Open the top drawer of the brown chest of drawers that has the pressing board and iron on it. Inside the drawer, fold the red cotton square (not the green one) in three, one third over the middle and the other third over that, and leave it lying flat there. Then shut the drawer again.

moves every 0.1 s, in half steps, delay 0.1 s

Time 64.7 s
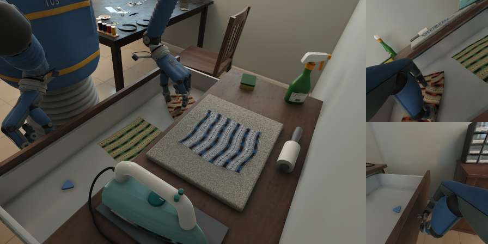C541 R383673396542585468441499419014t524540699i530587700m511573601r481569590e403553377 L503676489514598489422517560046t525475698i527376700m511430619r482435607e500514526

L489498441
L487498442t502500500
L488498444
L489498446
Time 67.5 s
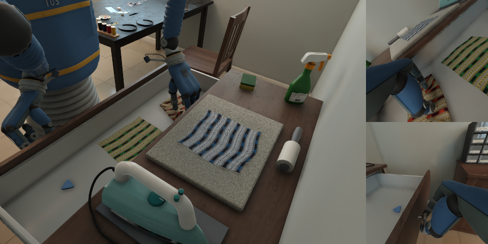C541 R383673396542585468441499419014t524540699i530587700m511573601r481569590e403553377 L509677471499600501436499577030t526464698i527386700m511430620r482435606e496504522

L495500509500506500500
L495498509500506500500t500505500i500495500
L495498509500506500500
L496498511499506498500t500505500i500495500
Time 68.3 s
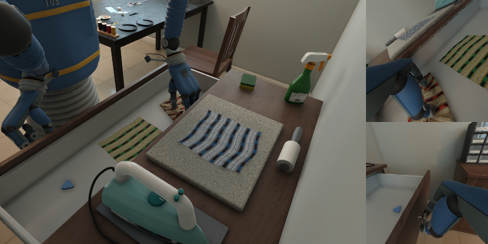C541 R383673396542585468441499419014t524540699i530587700m511573601r481569590e403553377 L509678473500600501441500581046t526474698i527375700m511430620r482435606e497506525

L495496509500508500500
L495498509i500499500
hold
Lt500501500
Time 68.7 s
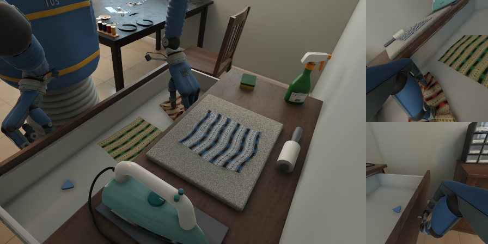C541 R383673396542585468441499419014t524540699i530587700m511573601r481569590e403553377 L508678475500600501444499583053t526479698i527370700m511430620r482435606e498505527

hold
hold
Li500501500
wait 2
L500500500
L499500503503502501500t500503500i500498500
L498500505i500497500
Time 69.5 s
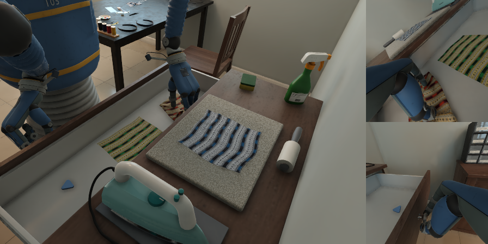C541 R383673396542585468441499419014t524540699i530587700m511573601r481569590e403553377 L508678475500600501444499583053t526480698i527371700m511430620r482435606e499506527

L497500508503504501500t500505500i500493500
L497500508500506500500
Rt506534492i507466484 L496500511500506500500t500505500i499491500
L496500511500508500500i499492500
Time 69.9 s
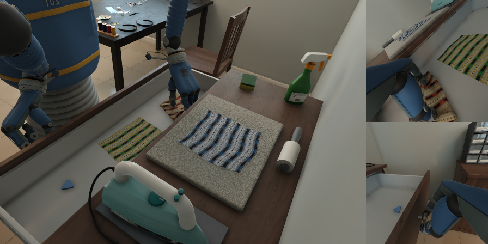C541 R383673396542585468441499419014t524540699i530587700m511573601r481569590e403553377 L508678476500600501446499584060t526484698i527366700m511430620r482435606e499505528

L496500511t500505500i500491500
Rt505528493i505472488m500500499r500501499 L496500511i500493500
Rt505522495i504479492m500500498r500501498 L495500509t501505500i501492500
Rt504518496i503484494 L493498510t500504500
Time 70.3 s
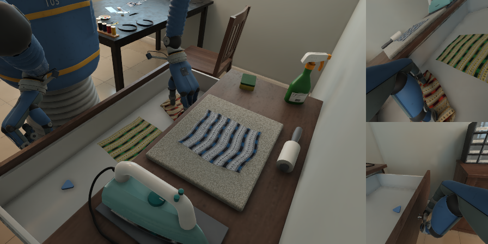C541 R383673396542585468441499420014t524540699i530587700m511573601r481569589e403553377 L508678477500600501448499586070t526489698i526357700m511430620r482435606e500506530

Rr499500500 L493498510t500506500i501493499
Rm500500501r500500501 L493498510
L494498507t500506500i500495500
L494498507i499501501
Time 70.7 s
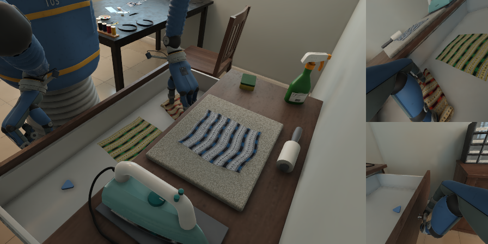C541 R383672396542585468441499420015t524540699i530588700m511573600r481570589e403553377 L507678478500600501448499586079t526495698i527349699m511430620r482435606e500506531

L494498507i499503501
Lt500499500i500502500
Lt500494501i500505501m500500498r500500499
Lt501490500i501509501m500501495r500500495
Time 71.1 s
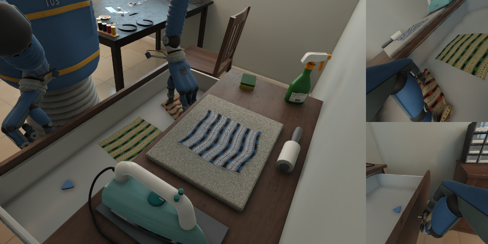C541 R383672396542585468441499420015t524540699i530588700m511573600r481570589e403554377 L506678479500600501448499586082t526498698i526350700m511430620r482435606e500506531

Lt501489501i501511502m500501495
Lt500492500i501509501m500501495r500500495
Lm500500495r500500495
Lt499501500i500502500m500500495
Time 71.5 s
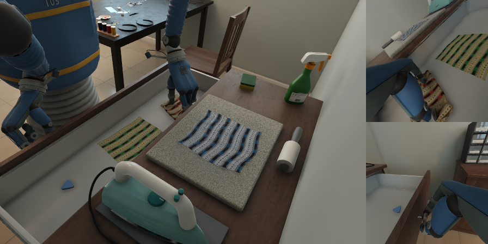C541 R383673396542585468441499420015t524540699i530588700m511573600r481570589e403554377 L506678479500600500448500586067t527487699i527357701m511431613r482435601e500506532

Li500500499m500500495r500499496
Lm500499496r500499497
Lt500502499i500499499m500498499r500499499
Lm500499502r500499501
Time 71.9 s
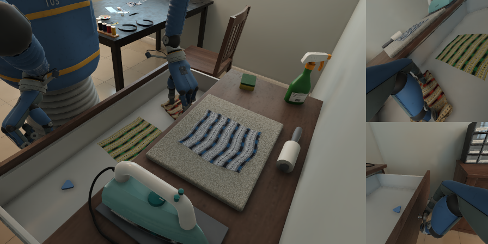C541 R383672396542585468441499420015t524540699i530588700m511573600r481570589e403554377 L506678479500600501448499586068t526488699i527357700m511430607r482434596e500506532

L497498503t500504499i500499500m500500504r500500504
L495498504t500504500m500501508r500501507
L494498507503500501500t500513500i500492500m500500509r500501508
L494498507t500505500i500499500m500500508r500501507
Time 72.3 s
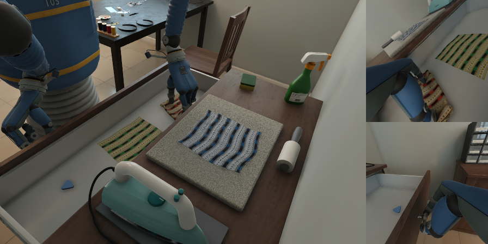C541 R383672396542585468441499420015t524540699i530588700m511573600r481570589e403554377 L506678480500600501448499586073t526492698i526355700m511431614r482435601e500506532

L494498507t500510500i500492500
L494496507t500504500i500495500
L493496508t500510500i500489500
L493496508t500503500
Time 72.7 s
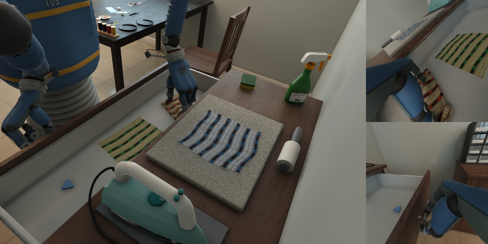C541 R383672396542585468441499420015t524540699i530588700m511573600r481570589e403554377 L506678481500600501448499586088t526503698i526347700m511430620r482435607e500506532

L493498508t501507500i501490498
L493498508t500505500i500495499
L494498507t500506499i500497499
L494498507i500501500
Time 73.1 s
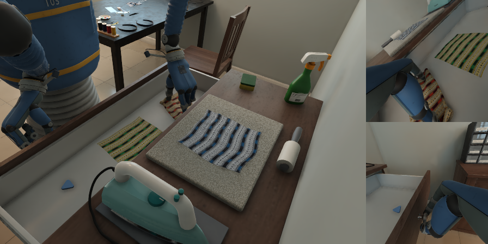C541 R383672396542585468441499420015t524540699i530588700m511573600r481570589e403554377 L505678482499600502448498586102t526511698i527335698m511430620r482435607e500505532

L494496507t500504499i500499500
L495496509t501502500i500498499
L493498510t501505499i500492497
L495498509
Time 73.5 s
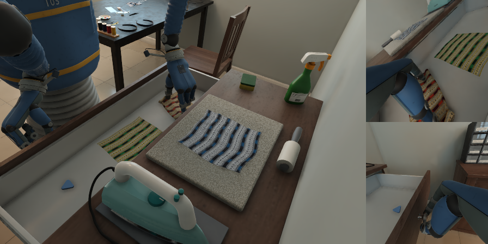C541 R383672396542585468441499420015t524540699i530588700m511573600r481570589e403554377 L504678483499600502448498586104t526515697i527340700m511430620r482435607e500505532

Li500491497
L495494504t500501500i500490497
L498480505500498500500
L500460509497494499500t500497501i500505501
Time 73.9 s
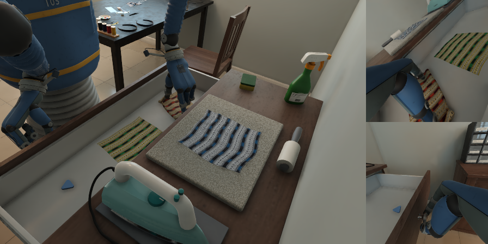C541 R383673396542585468441499420015t524540699i530588700m511573600r481570589e403554377 L504678484499600502448498586111t527518696i527332697m511430620r482435607e501505533

L503444523497484497500t500489502i500513503
L507438536494474496500t500487502i500515503e497458528
L510446542494470496500t500488501i500515501e499464531
L511456539494472496500t500490500i500513500
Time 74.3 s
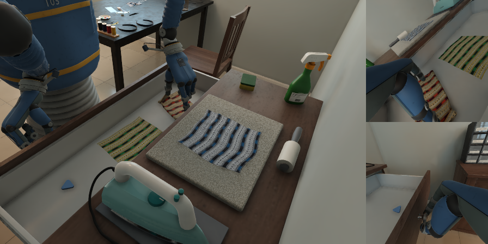C541 R383672396542585468441499420015t524540699i530588700m511573600r481570589e403554377 L505671487501600499442501581092t527506698i527345700m511430620r482435607e500500535

Rt505521496i503480493r500499501 L506472528t500491500i500511500
Rt504518497i502483494 Lt500490500i500511500
Lt500490500i500512500
Rt504520496i503482493 Lt500491500i500511500
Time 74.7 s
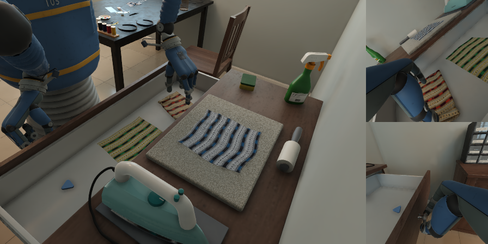C541 R383672396542585468441499420015t524540699i530588700m511573600r481569590e403553377 L506667491502600497434504575072t527494699i527362700m511430620r482435607e500497540

Rt505523495i504478492 Lt500491500i500511500
Rt505526494i504476490 Lt500491500i500505500
Rt505521496i503481493r500501499 Lt500491500i500505500
Rt505518497i503483494 Lt500491500
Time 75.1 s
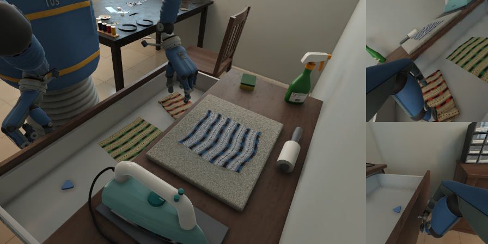C541 R383672396542585468441499420014t524540699i530588700m511573600r481569590e403554377 L506667491502600497434503575055t527483699i527373700m511430620r482435607e500496540

Lt500499499i500507499m500500499r500500499
Lt500500499i500501500m499500500r500501500
Rt505522495i504479492r500499501 L497496499t500499500i500502500r500500499
Rt505526494i504476490 L491500489503500503500i499501500r500500501
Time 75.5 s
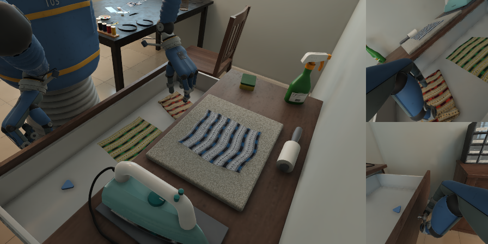C541 R383672396542585468441499420015t524540699i530588700m511573600r481570589e403554377 L506667491502600498434503575049t527479698i527377700m510430619r482436606e500496540

L480502476506502504500t499489500i500511500
Rt504519496i503482493m500500499r500501499 L466508458510504509500t499487500i500512500
Rt504518497i503483494 L456510445514506511500t500487500i500505500
Rm500499500 L451512439516506512500t500496500i500504500m500499500
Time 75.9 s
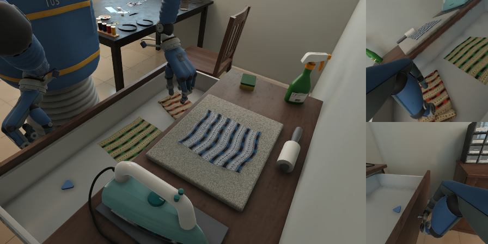C541 R383672396542585468441499420015t524540699i530588700m511573600r481569590e403554377 L503668488499600500435499576033t526467698i527386700m510431619r482436607e498496535

Rr500499500 L453514440516506512500t500496500
L461518452514504511500t500496499i500506499m500500499r500500498
L471522465510504509500t500497500i500502500m500500501r500500499
Rt504521495i503480492m500500501r500500501 L485526481507502506500t500496499i500505499m501500500r500500499
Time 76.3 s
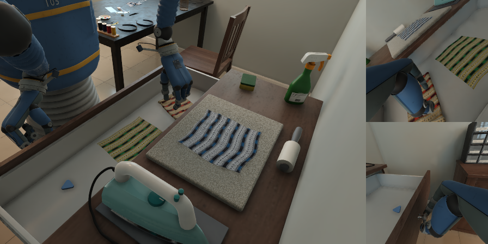C541 R383672396542585468441499420014t524540699i530588700m511572600r481569589e403553377 L496670479493599509437488577026t526462698i528389699m510430619r482435606e492494521

Rt505525494i504477491 L491528491506502504500t500500501i500499500m500500501r500500501
Rt505528493i505474489 L498526496504500505500t500501500
Rt505530492i505472488 L499524498504500505500
Rt506533491i506469486 L505518491503496503500
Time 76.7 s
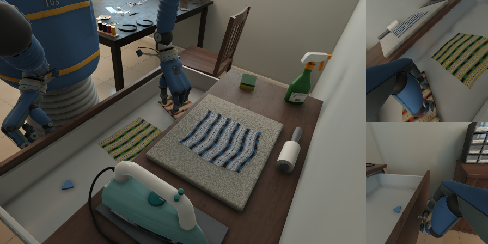C541 R383673396542585468441499420014t524540699i531588700m511572601r481569590e403554377 L495675478490599513438483577026t526461698i528389699m511430619r482436607e490497516

Rt506535490i506467485 L509510485503492501500i499500500
Rt506534491 L515502476500488500500
L517502470499486498500i499497501
L519500465499484498500
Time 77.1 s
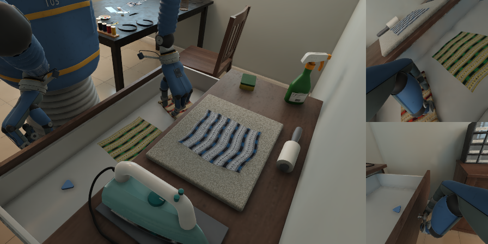C541 R383673396542585468440499420013t524541699i531587700m511572601r481569590e403554377 L497677476488598513435482574024t526462698i528392699m510431619r482436607e490499513

L519500465500484500500i499495501
L519500465500484500500i499493502
L518500468500486500500
L514500476i498492502
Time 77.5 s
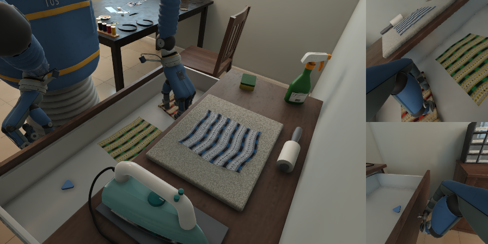C541 R383673396542585468440499420013t525541699i531587700m511572601r481569590e403554377 L499677470487598512430482569024t526462698i528393699m510431619r482436607e487499509

Li498492501
Li498492501
Li498491501
hold
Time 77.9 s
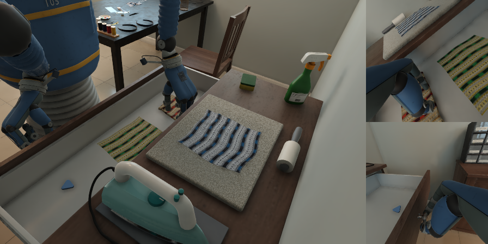C541 R383673396542585468440499420013t525541699i531587700m511572601r481569590e403554377 L501676468487598512427482567025t526462698i527391700m510430619r482436607e485499506

Li498491501
Lt500502500i498488501
L496504506498498496500i498488501
L494504507495498494500t500503500i498487501
L490508511491496491500t501504500i498486500
L488508512491496491500
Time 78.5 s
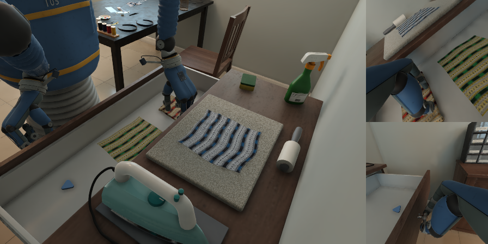C541 R383673396542585468440499420013t525541699i531587700m511572601r481569590e403554377 L501676468488599510427484566029t526463698i527386700m510430620r482436607e485499506

L488508512491496491500t500505500i498486500
L487506510494498492500t500505500i499488500
L489506509495498494500t500505500i499489500
L491504509t500506500i499490500
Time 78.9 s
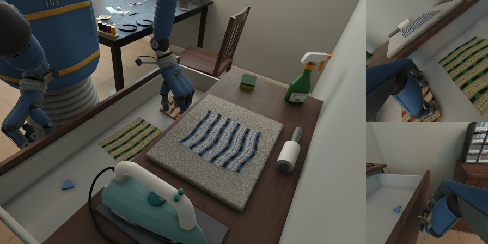C541 R383673396542585468440499420013t525541699i531587700m511572601r481569590e403554377 L500677469494600505425492566040t526469698i526375700m510430620r482436607e487502507

L491504509500498500500i500493500
L493502508501496502500t500506500i500493500
L491502509501496502500t500504500i501496500
L491502509t500505500i501495500
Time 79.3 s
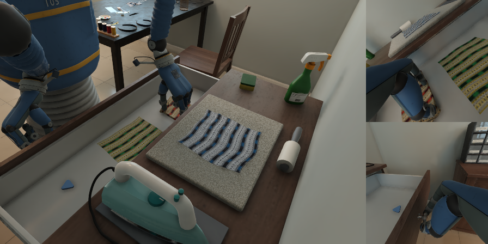C541 R383673396542585468440499420013t525541699i531587700m511572601r481569590e403554377 L499677470496600503424495565050t527475698i525367699m510430620r482436607e488503508

L491502509i501497500
L491502509500498500500t500505500i501497500
L491502509
L489502509t500506500i501497500
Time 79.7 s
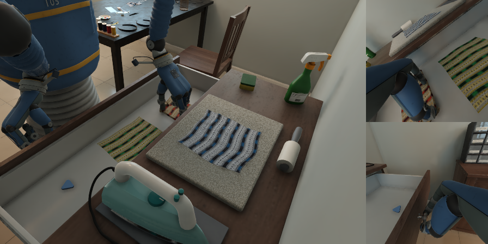C541 R383673396542585468440499420013t525541699i531587700m511572601r481569590e403554377 L498677470496600503423496564057t526479698i526363699m510430620r482436607e488503507

L489500509t500506500i501499501
L489500509t500507500i500498501
L489500509
Lt500505500i500498500
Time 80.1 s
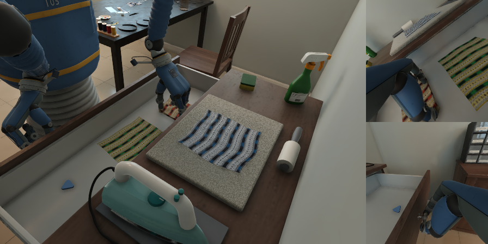C541 R383673396542585468440499420013t525541699i531587700m511572601r481569590e403554377 L497677471497600502423496564065t526486698i526359700m510430620r482436607e488504507

L489502509t500503500
L489502509t500504500i501498500
L489500509t500503500
L489500509500500500500t500505500i501498500
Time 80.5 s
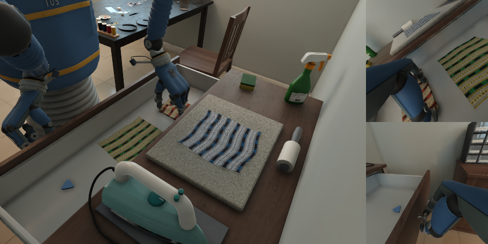C541 R383673396542585468440499420013t525541699i531587700m511572601r481569590e403554377 L496678472497600502423496564072t526491698i526355700m510430620r482436607e488504507

L489500509
L491500509t500504500i500498500
L491500509t500504500i500497500
L491500509
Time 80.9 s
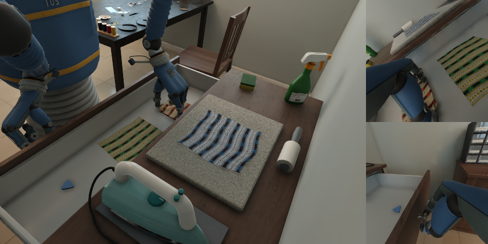C541 R383673396542585468440499420013t525541699i531587700m511572601r481569590e403554377 L494678473498600502423497564078t526495698i527352699m510430620r482436607e488505507

L491498509t500505500i500496500
L493498508
L493498508t500505500i500496500
L493498508
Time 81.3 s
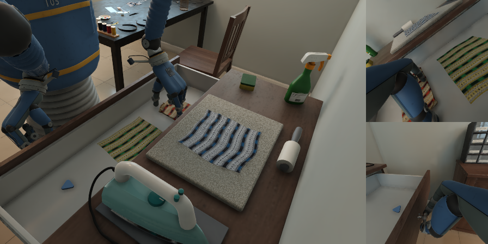C541 R383673396542585468440499420013t525541699i531587700m511572601r481569590e403554377 L493678474497600502423497564086t526501698i527347699m510430620r482436607e488505508

Rt507534491 L493498508500500500500t500504500i500495500
L493498508t500503500
hold
L495498504
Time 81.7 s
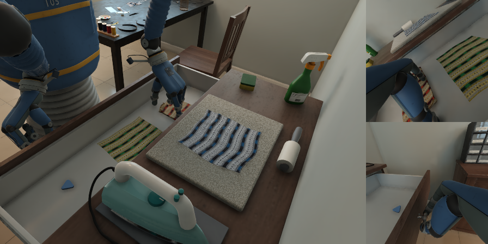C541 R383673396542585468440499420013t525541699i531587700m511572601r481569590e403554377 L492678475497600502423497564094t526505698i527341699m510430620r482436607e488505508

Li500501500
Li500502501
Li500503501
hold
